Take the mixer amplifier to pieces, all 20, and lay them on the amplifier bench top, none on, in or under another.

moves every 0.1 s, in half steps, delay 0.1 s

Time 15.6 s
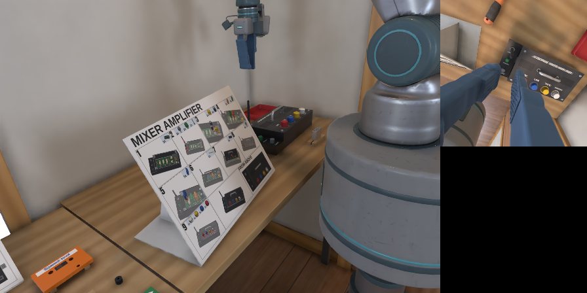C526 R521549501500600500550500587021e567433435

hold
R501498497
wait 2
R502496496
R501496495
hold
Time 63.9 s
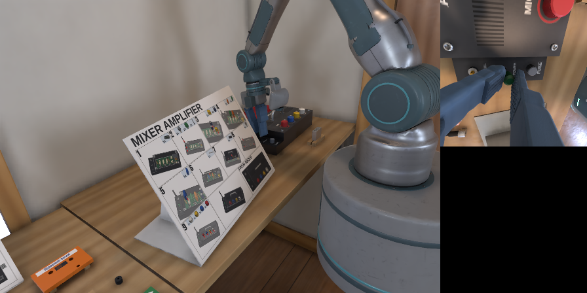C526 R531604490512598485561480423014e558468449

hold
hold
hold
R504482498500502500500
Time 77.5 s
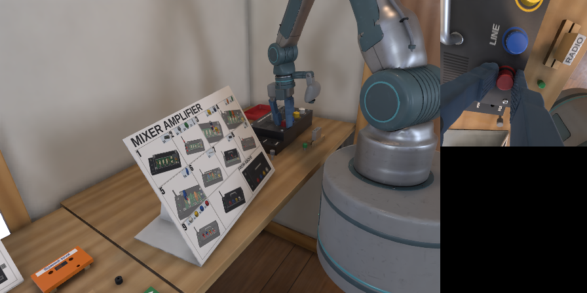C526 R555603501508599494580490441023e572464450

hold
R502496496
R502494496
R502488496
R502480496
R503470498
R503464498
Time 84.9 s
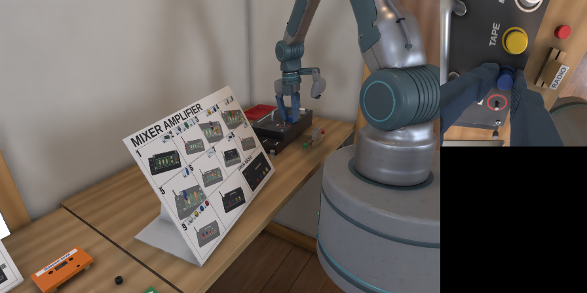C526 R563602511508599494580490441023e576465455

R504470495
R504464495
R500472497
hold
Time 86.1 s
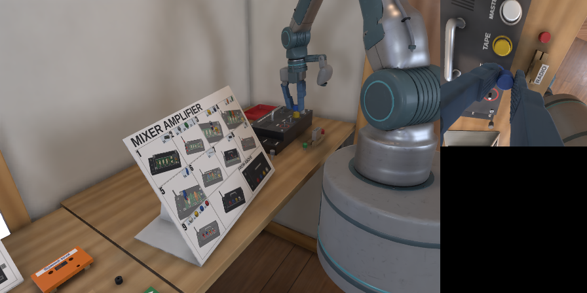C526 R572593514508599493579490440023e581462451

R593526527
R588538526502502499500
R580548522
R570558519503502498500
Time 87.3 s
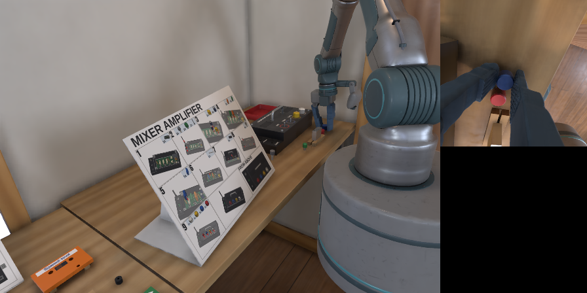C526 R600619522508599494578490438023e594477471

R499504498500500500515
R500500497500500500513
hold
hold
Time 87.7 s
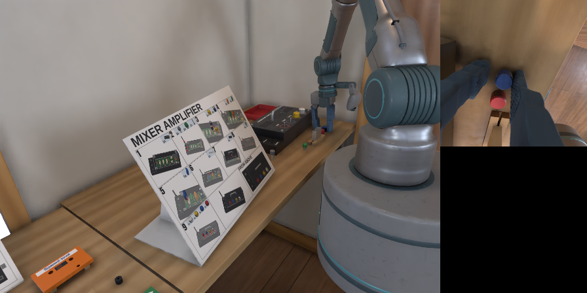C526 R600620522508599494578490438038e594478471

hold
hold
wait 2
R502484496
R502468496500500500503
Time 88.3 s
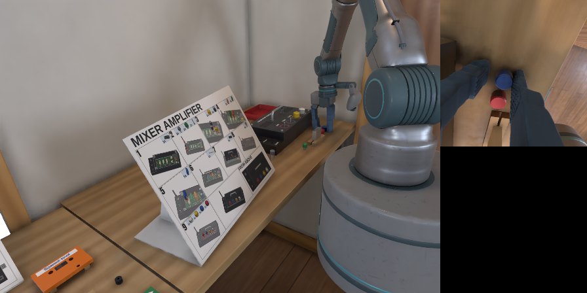C526 R600619522508599493578490438036e594477471

R502446496500500500503
R496430495500500500496
R479420496
R456420497500498500500
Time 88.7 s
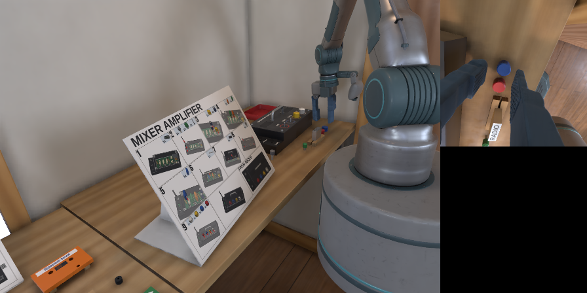C526 R599606522508599494578490438034e593470463

R436428497
R424438497500498500500
R418454496
R421470493498496501500
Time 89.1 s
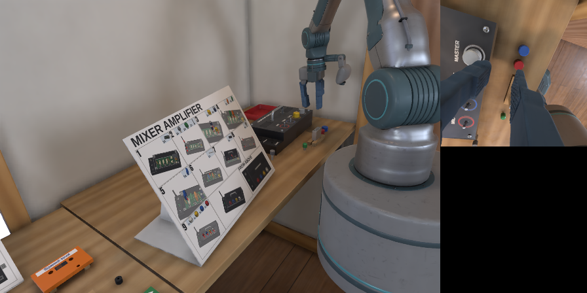C526 R583593521509599494579490439034e586464455

R435486495
R452498496
R470510497
R485514496
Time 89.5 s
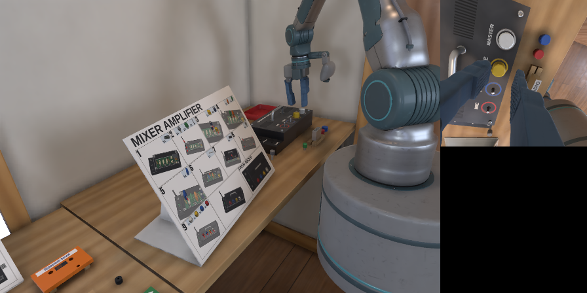C526 R572592521509599494580489440034e581465455

R495510496
hold
hold
hold
R500512497
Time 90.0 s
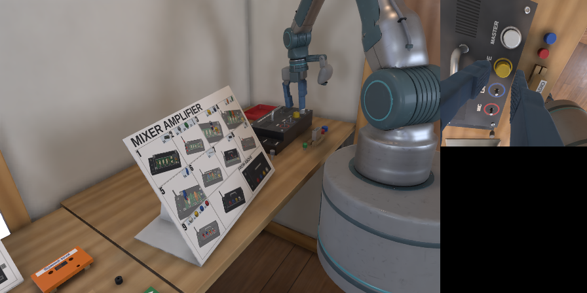C526 R571594521508599494580490440034e580466456

R502526499502498499500
R502530499
R500526497
R500520497
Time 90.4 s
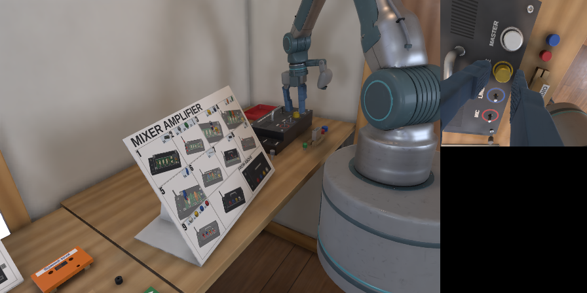C526 R571599521509599494580489441034e580468459

R502514499
R502508499
R499504498
R499500498
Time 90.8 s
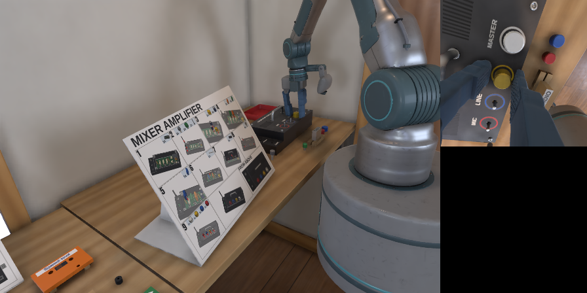C526 R572603521509599494580489441034e579469461

hold
R500498497500500500466
hold
hold
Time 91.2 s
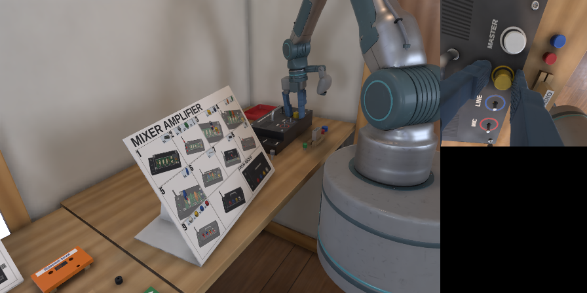C526 R571603521509599494580490441025e579470461

hold
R504496495
R502492496
R502488496
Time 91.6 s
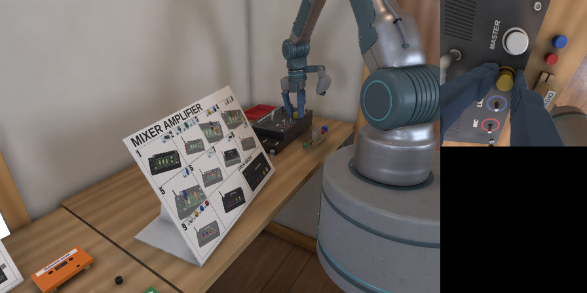C526 R571603522509599494580489441023e579470461

R502480496
R501476494
R501470494
R501464494
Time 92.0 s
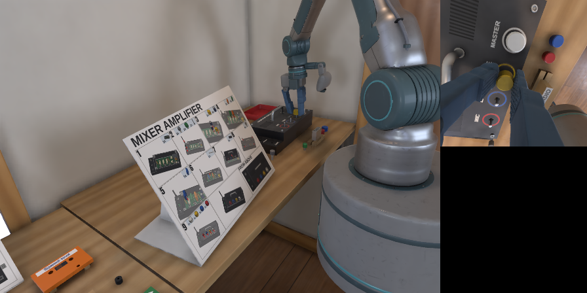C526 R571599521509599494580489441023e580468458

R500474497
hold
hold
R513486501
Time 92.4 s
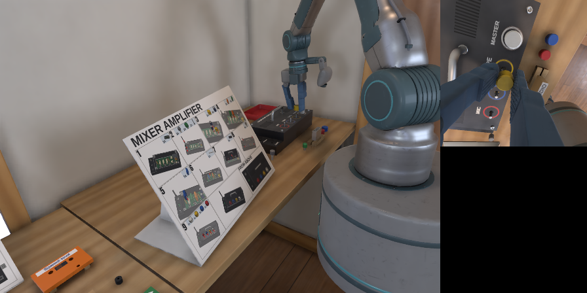C526 R571596521509599494580489441023e580466457

R528476501500502500500
R559482509
R586500518500504500500
R600524523
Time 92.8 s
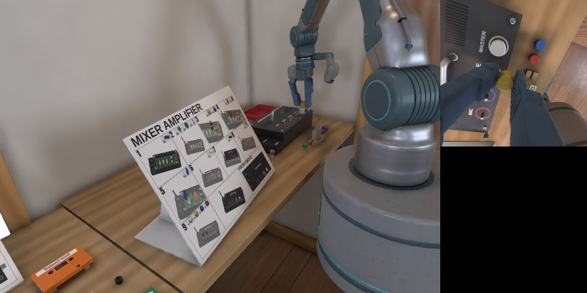C526 R583594524508599494579490440023e586466457

R598542523
R589560520502502499500
R578570516
R556568510502502499500
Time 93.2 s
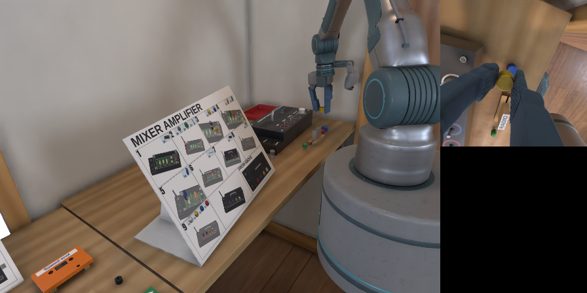C526 R602606528507599493578490439023e595473467

R531558504
R512546498
R502536499
R499524498
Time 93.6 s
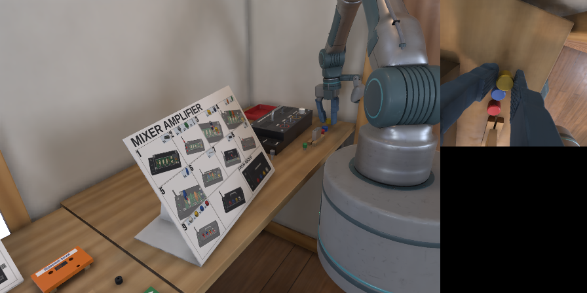C526 R606617529508599493578490438023e597479473

R500516500
R502508499
R502504499502500499515
R499500498502500499513
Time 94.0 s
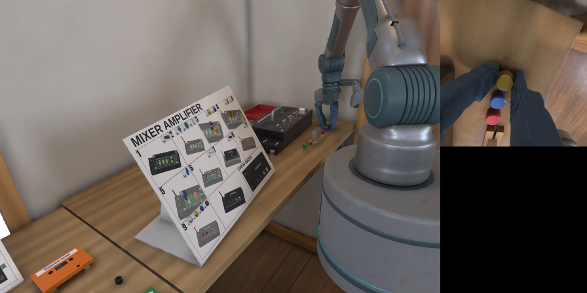C526 R606620530508599494578490438024e597481474

hold
hold
R500498497
hold
hold
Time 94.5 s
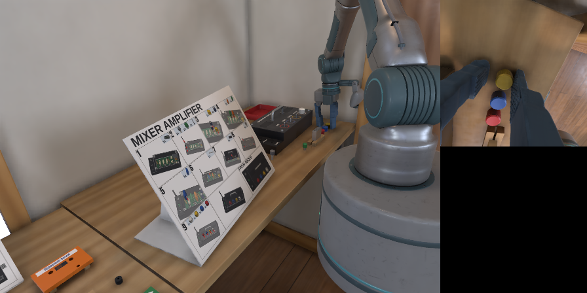C526 R606620530508599494578490438036e597481474

R502482496
R502462496500500500503
R496436495500502500503
R486416496500504500503
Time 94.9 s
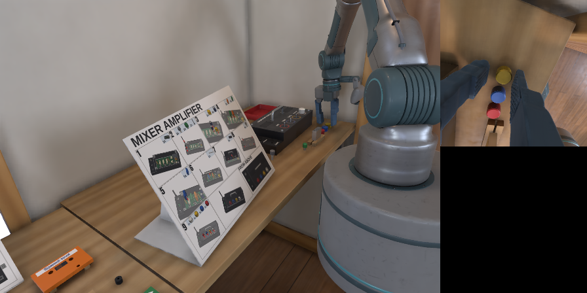C526 R606613529508599494577490438039e597477470

R460408499500510500495
R434414502500516500500
R415430502498518501500
R409446502499520501500
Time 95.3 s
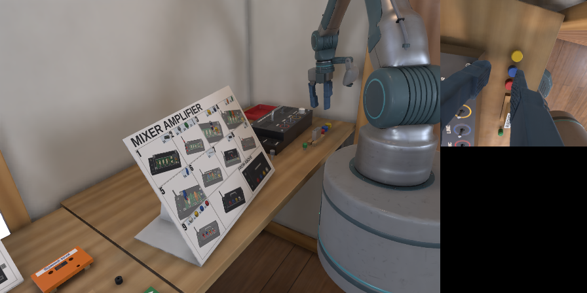C526 R593595530508599493571490430034e590469462

R419468501499518501500
R435488502499516501500
R460504500500510500500
R480514499502504501500
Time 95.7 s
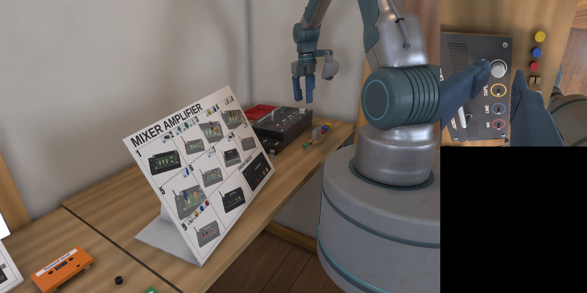C526 R579592531507599492562489423034e584469461

R494512498500502503500
hold
R501498498500500500500
R500496497
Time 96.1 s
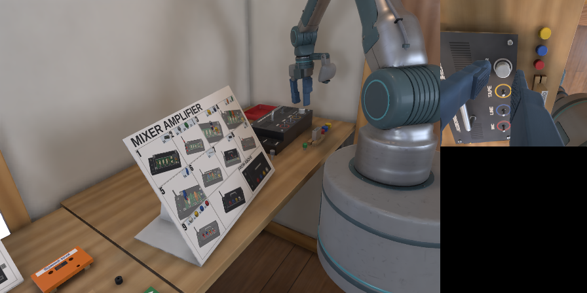C526 R578594531506599492562490422034e584470462

hold
R501500496
R500512497
R501524498
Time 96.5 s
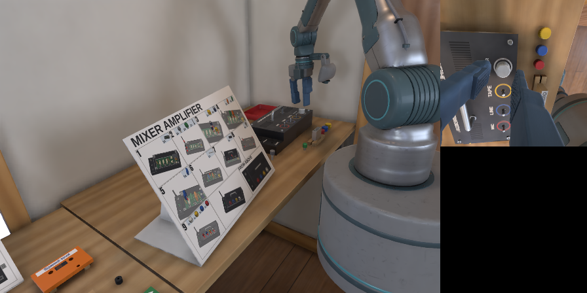C526 R578595530507599492562490422034e584470463

R501530498
R501530496
R501522496
R501514496
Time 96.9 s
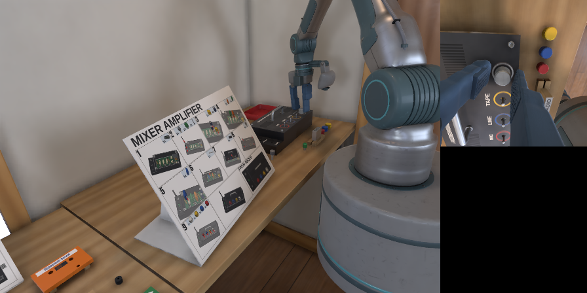C526 R578602530507599492562489422034e583473466

R500508497
R498504499
hold
hold
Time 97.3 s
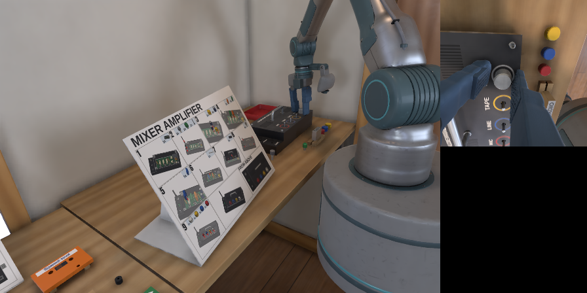C526 R578603531507599492562490422034e583474467

R500498497500500500466
hold
hold
hold
hold
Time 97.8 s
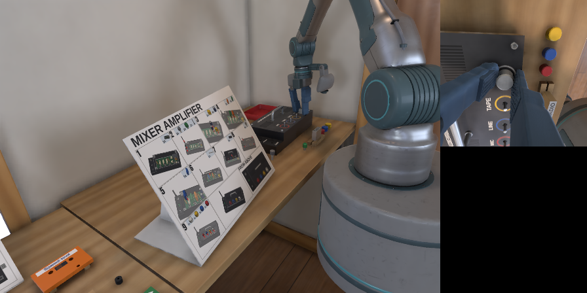C526 R578603531507599492562489422023e583474467

hold
hold
R504494495
R504490495
R504482495
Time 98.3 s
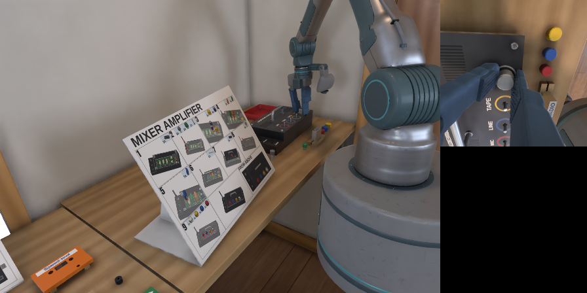C526 R578603531506599492562490422023e583474466

R504476495
R504468495
R502462494
R500472497
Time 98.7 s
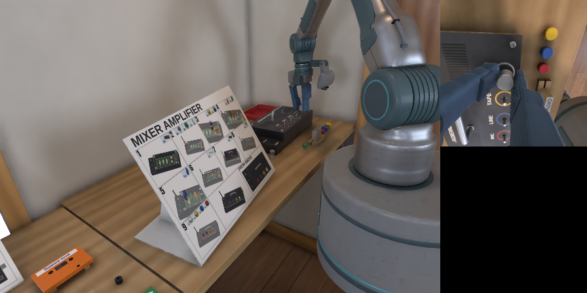C526 R578598531507599492562490422023e584471464

hold
hold
hold
R494480498
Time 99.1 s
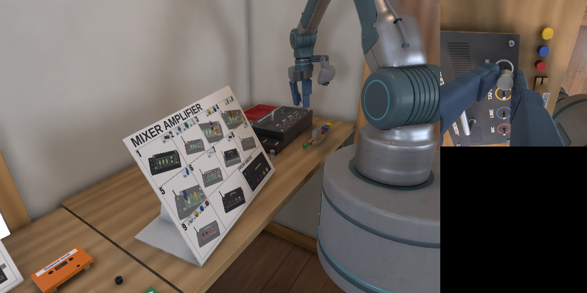C526 R578596531507599492562489422023e584471463

R483464502
R457456512
R432460525
R412470530500502500500
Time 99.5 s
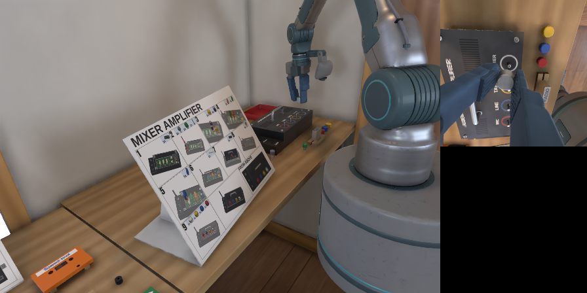C526 R572589533507599492562489422023e580470462

R404482534
R402492535
R399498535502502501500
R400508534
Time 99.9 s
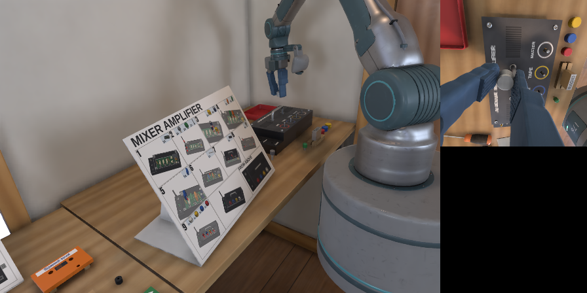C526 R551586541507599491561489421023e570477467

R400518532
R404526530500502503500
R407532530
R413544529
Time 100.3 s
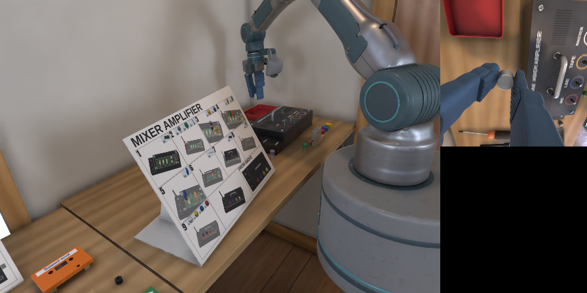C526 R530591548507599491560489420023e559490474

R421556528
R436568522502502501500
R451576518
R470570510
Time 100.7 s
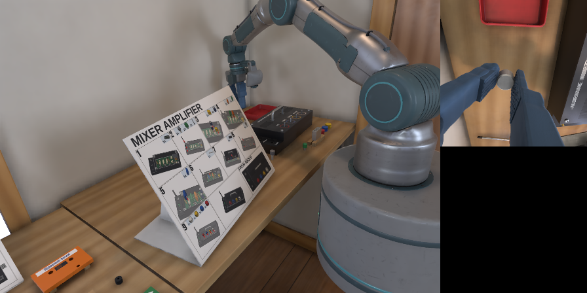C526 R514604554507599491559488420023e549508481

R486560505
R497542500
R500530497
R502520497
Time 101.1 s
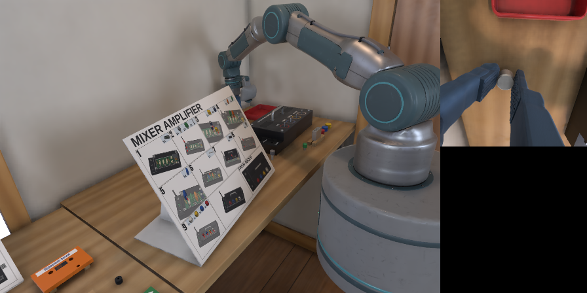C526 R511616555506599491559489420023e548515483

R502516497
R502508497
R501504496500500500515
R500500497502500501513
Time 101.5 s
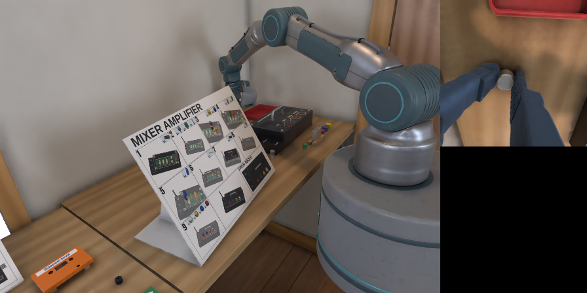C526 R511620555506599491559489420023e547516484

hold
hold
hold
hold
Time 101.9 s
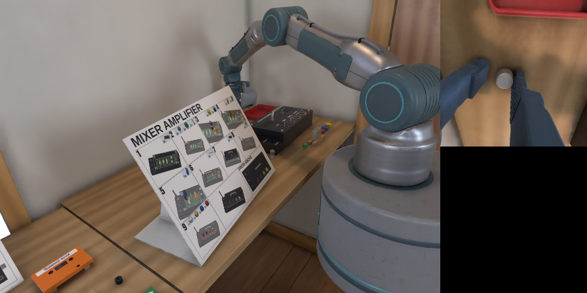C526 R511620555506600492559490420038e548516483

hold
hold
hold
hold
R504482495
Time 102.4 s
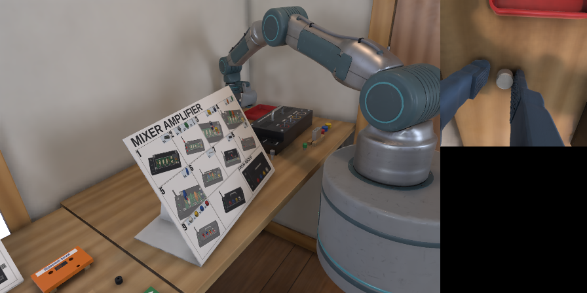C526 R511620555506600492559490420036e548516483

R503466492500500500511
R499442487500504500500
R492430477500512500500
R479434450502532501500
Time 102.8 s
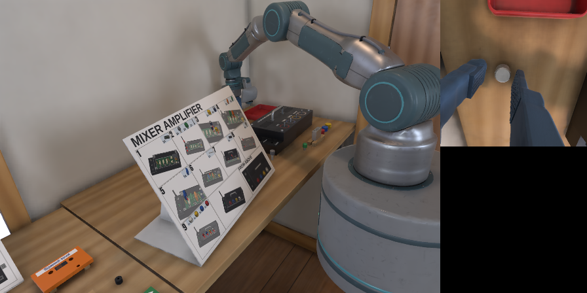C526 R511612554505600492557490418047e548508481

R466448426502550501500
R457460409504558500500
R457472403504558500500
R458478399504558501500
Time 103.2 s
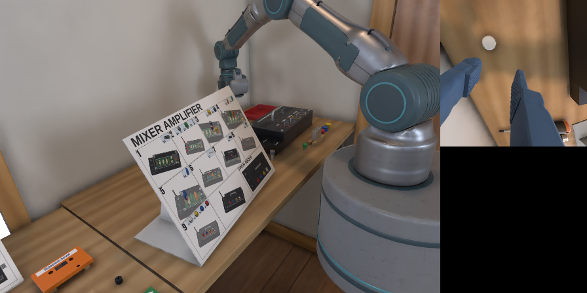C526 R503602538502600494524493403047e547491469

R458482400502560502500
R458488400502560500500
R459494399502558500500
R457498401502558500500
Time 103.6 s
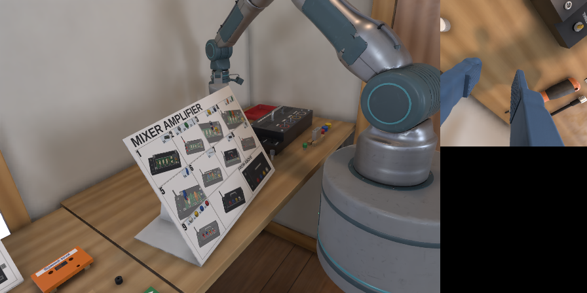C526 R494600517500600496480496402047e544480456

R457502404502560500500
R458508407504558499500
R462512414504556498500
R471516430502546499500
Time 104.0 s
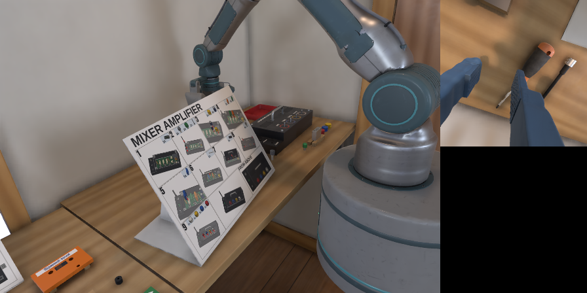C526 R485601497500600500441500419047e539476446

R481520451500534500500
R491522473500520500500
R497520486
R500512494
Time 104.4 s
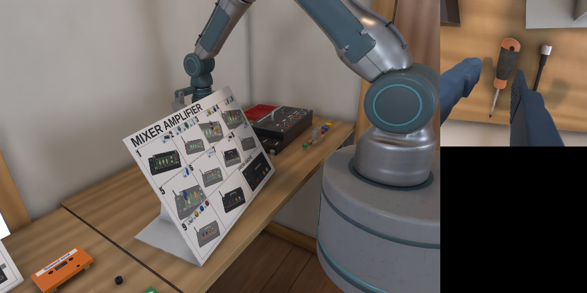C526 R481606488501600501425501434047e536477443

hold
hold
hold
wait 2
R502498501
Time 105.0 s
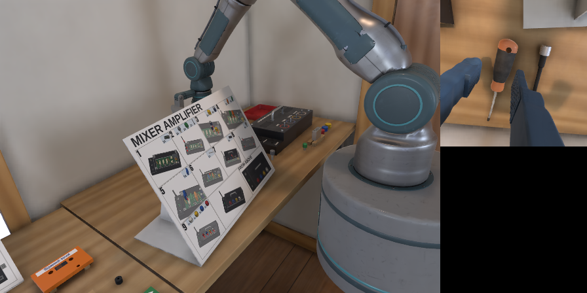C526 R481607488500600500425501434047e535477444

hold
hold
hold
R503520497
R503542497
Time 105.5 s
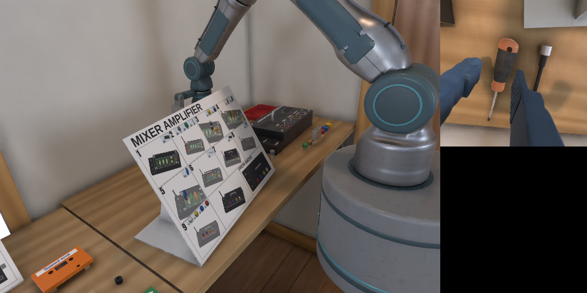C526 R481607488500600500425500434047e535478444

R503546497
R501534498
R501522498
R501514498
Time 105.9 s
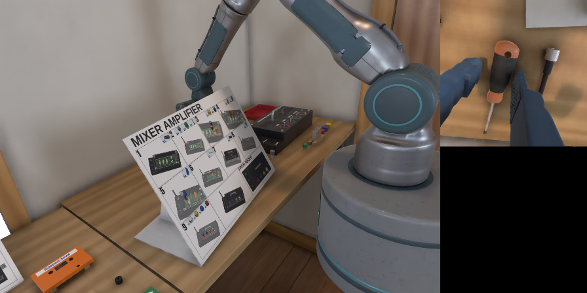C526 R481617488501600500425501434047e532483447

R503508503
R505506504
hold
R503498500
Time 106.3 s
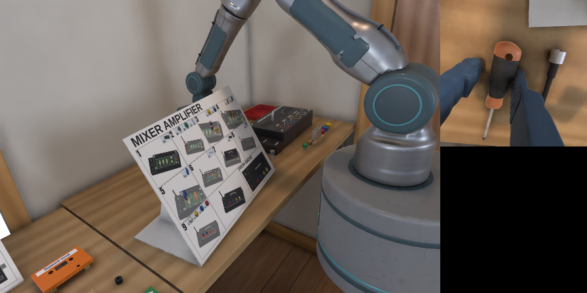C526 R482619488500600500425501434047e531484448

R503496500499502502460
R503496500499502502460
R501498498500500500460
R501498498500498500490
